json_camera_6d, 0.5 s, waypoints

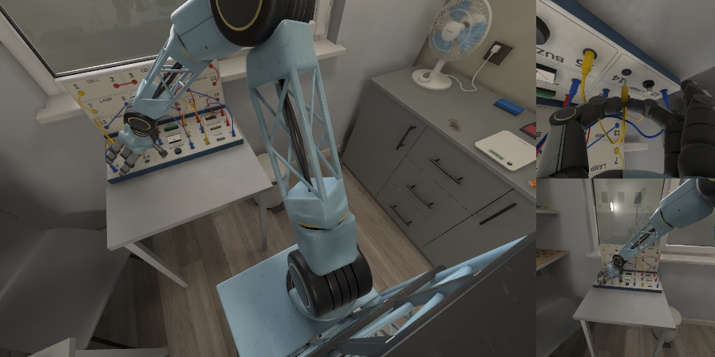R -490 -106 844, -52 29 81, -51 66 -56, 4, tips 0 -16 158, 30 98 175, 0 11 161, -30 94 177. Base. Camera 693, 0 -60 -80
{"arm": {"position": [-0.490, -0.106, 0.844], "rotation": [0.691, 0.697, 0.191, -0.506, 0.655, -0.561], "gripper": 0.004, "thumb": [0.000, -0.016, 0.158], "index": [0.030, 0.098, 0.175], "middle": [0.000, 0.011, 0.161], "ring": [-0.030, 0.094, 0.177]}, "base": [0.000, 0.000, 0.000]}

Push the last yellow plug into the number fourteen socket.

{"arm": {"position": [-0.490, -0.100, 0.847], "rotation": [0.696, 0.690, 0.199, -0.507, 0.667, -0.546], "gripper": 0.000, "thumb": [0.000, -0.012, 0.156], "index": [0.030, 0.095, 0.176], "middle": [0.000, 0.004, 0.157], "ring": [-0.030, 0.094, 0.177]}, "base": [0.000, 0.000, 0.000]}
